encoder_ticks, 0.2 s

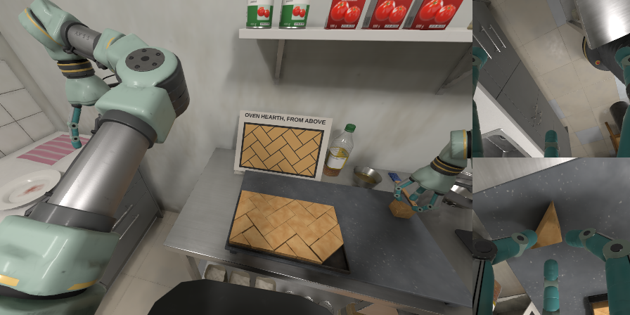R joints 86 54 -87 53 -126 107 15, 560 -535 139, 0 0 -100, -63 78 0, 37, tips 0 -27 147, 23 13 147, -23 13 147. L joints 112 -10 84 80 -64 -129 63, 485 433 380, 0 0 -100, 0 -100 0, 142, tips 0 82 147, 71 -41 147, -71 -41 147. Torso joints 480. Base. Camera 113 10 627, 77 11 -63, 14 -99 0
3021,2667,1064,2650,616,3261,2224,37,0,-27,147,23,13,147,-23,13,147,3324,1938,3003,2960,1323,579,2759,142,0,82,147,71,-41,147,-71,-41,147,480,0,0,2048

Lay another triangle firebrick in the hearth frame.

3008,2664,1068,2640,620,3245,2224,37,0,-27,147,23,13,147,-23,13,147,3325,1938,3003,2960,1323,579,2759,142,0,82,147,71,-41,147,-71,-41,147,480,0,0,2048
